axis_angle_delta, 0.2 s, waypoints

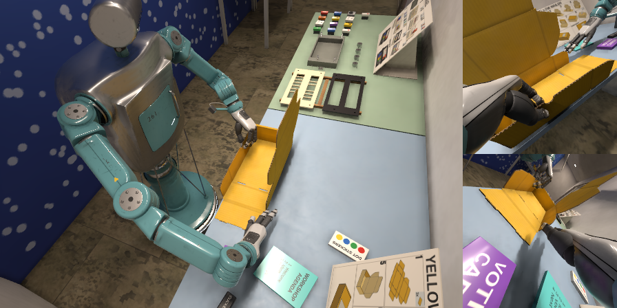R 640 -271 787, 19 19 -96, 5 98 20, 30, tips 55 104 74, 27 143 97, 4 154 102. L 459 61 836, 0 -34 -94, -99 14 -5, 0, tips 15 -39 124, 20 -51 124, 2 -50 124. Base. Camera 763 -569 1590, -33 57 -75, 91 39 -11

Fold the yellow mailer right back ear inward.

right position: 0.6 1.5 -0.3; rotation: -0.66 0.43 -0.62 0.4; gripper: 3.0; thumb: 0.0 0.0 0.0; index: 0.0 -0.1 0.1; middle: 0.0 0.0 0.0
left position: 0.0 0.0 -0.1; rotation: 0.55 0.67 0.49 0.2; thumb: 0.1 -3.2 -1.7; index: -0.1 1.9 -1.0; middle: 0.3 1.3 -0.8
base: 0.0 0.0 0.0
